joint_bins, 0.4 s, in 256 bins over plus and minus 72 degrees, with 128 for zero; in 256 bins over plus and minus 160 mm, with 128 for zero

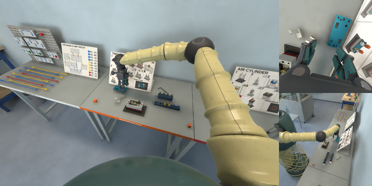R joints 102 15 63 80 107 69 -7, 830 50 97, -1 0 -100, 92 -40 -1, 61. Torso joints 704. Base. Head -6 45. Camera 131 -9 705, 70 -7 -71, -11 -99 0

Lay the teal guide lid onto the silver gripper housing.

121 117 129 106 130 130 119 144 128 128 128 128 128 128
